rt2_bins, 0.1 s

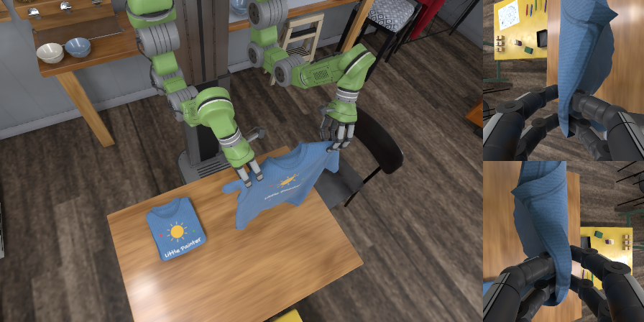R 594 -109 499, 42 25 -87, 90 0 43, 0, tips 18 -3 146, 18 10 149, -18 7 148, -18 -8 148. L 595 176 499, 42 -25 -87, -90 0 -44, 0, tips 19 5 147, 18 -10 149, -18 -9 148, -18 5 147. Base. Camera 880 -328 1205, -43 27 -86, 43 90 6

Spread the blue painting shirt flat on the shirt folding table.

0 128 128 128 128 128 128 255 128 128 128 128 128 128 128 128 128 128 128 128 128 128 128 128 128 128 254 128 128 128 128 128 128 128 128 128 128 128 128 128 128 128
